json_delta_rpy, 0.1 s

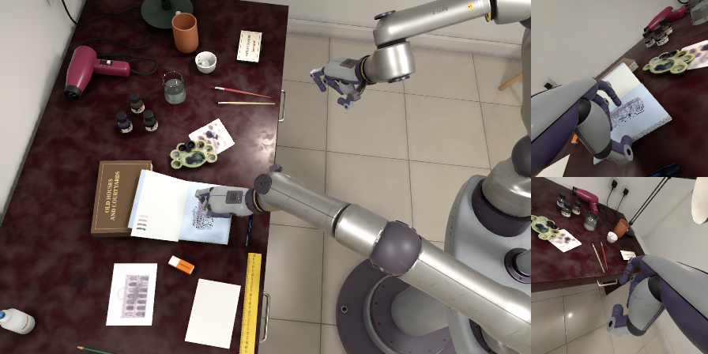R 521 -281 185, -4 2 -100, 81 -58 -4, 17, tips 17 24 115, 26 79 114, 5 36 98, -11 31 88. L 743 28 20, 24 3 -97, -96 -12 -24, 34, tips 17 -13 126, 26 -89 127, 6 -36 99, -11 -31 88. Camera 587 462 1121, 5 -45 -89, -97 -23 7

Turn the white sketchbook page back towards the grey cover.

{"right": {"grip": 0.15}, "left": {"position": {"x": 0.6, "y": 0.2, "z": -0.8}}}
